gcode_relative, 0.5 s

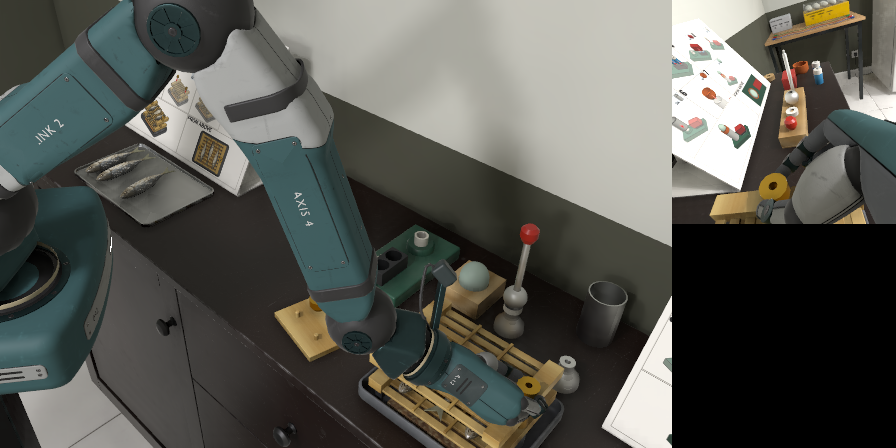R 650 -140 962, 71 39 -58, 38 -91 -13, 13, tips 15 27 124, 15 66 126, 7 44 63. Base. Camera 343 -625 1597, 12 79 -60, 99 -15 1

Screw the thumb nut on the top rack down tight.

G91 G1 X-0.3 Y0.3 Z-0.6 A0.0 B0.0 C0.0 S24.2
M100 (thumb) 0.2 -6.9 0.3
M100 (index) -0.1 9.5 -0.2
M100 (middle) -0.5 -0.1 7.1
